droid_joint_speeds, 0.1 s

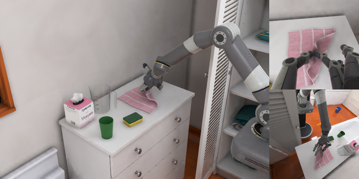R joints 3 38 4 93 -46 22 131, 802 -47 899, 55 -17 -82, -23 -97 5, 0, tips 0 -15 176, 30 94 177, 0 9 178, -30 95 176. Torso joints 693. Camera -212 1216 1816, 57 -65 -49, -76 -66 -1

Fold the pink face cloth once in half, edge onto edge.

[0.24, 0.00, 0.45, 0.06, -0.17, -0.10, -0.28, 1.00, 0.000, 0.000, 0.000, 0.000, 0.000, 0.000, 0.000, 0.000, 0.000, 0.000, 0.000, 0.000, -0.003]
